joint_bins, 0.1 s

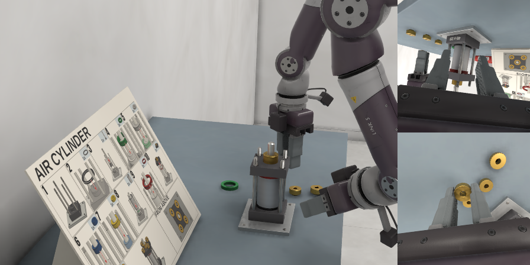R joints -2 55 31 71 1 24 -55, 484 -175 63, -2 1 -100, -82 57 2, 24. L joints -3 49 63 96 -27 -80 -15, 367 72 88, 66 -48 -57, 59 81 0, 42. Torso joints 886. Base. Camera 173 1162 633, 34 -87 -35, -93 -37 1

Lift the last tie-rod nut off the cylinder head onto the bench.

128 137 127 121 128 126 128 0 128 128 128 128 128 128 128 113 128 128 128 128
